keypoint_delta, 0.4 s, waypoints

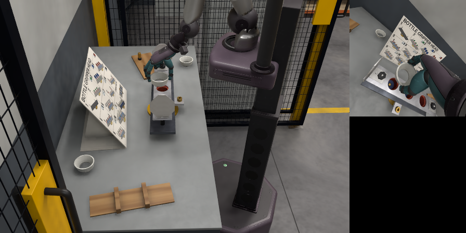R -56 773 1194, 0 100 1, -100 0 -6, 66, tips 15 10 124, 24 91 125, 6 91 125, -10 42 56, -22 42 51. Base. Camera 1033, 0 63 77, 100 0 0

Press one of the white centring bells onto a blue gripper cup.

R510582512484499499514499500t501520497i499491501m500491499r500500500l500500500 B500500500
